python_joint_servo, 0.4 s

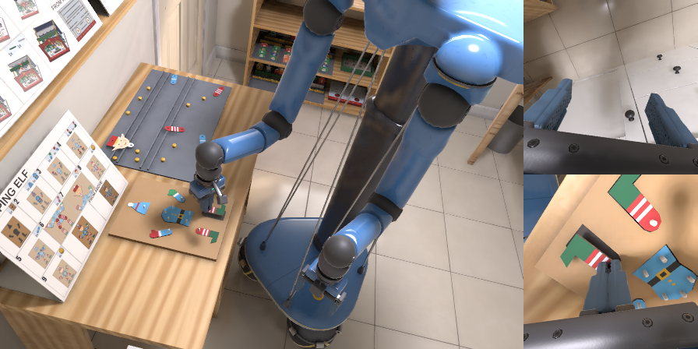R joints -14 14 97 0 -111 98, 499 -112 43, 0 -1 -100, 99 11 0, 4. L joints 15 -1 117 0 -114 0, 408 303 52, 3 1 -100, -26 97 0, 94. Torso joints 679. Base. Camera 964 578 1120, -47 -49 -74, -80 58 13
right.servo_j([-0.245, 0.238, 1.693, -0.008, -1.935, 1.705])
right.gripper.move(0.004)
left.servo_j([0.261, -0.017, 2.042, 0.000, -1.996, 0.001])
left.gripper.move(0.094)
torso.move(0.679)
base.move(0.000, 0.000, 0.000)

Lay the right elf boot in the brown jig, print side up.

right.servo_j([-0.253, 0.240, 1.659, -0.001, -1.897, 1.757])
right.gripper.move(0.000)
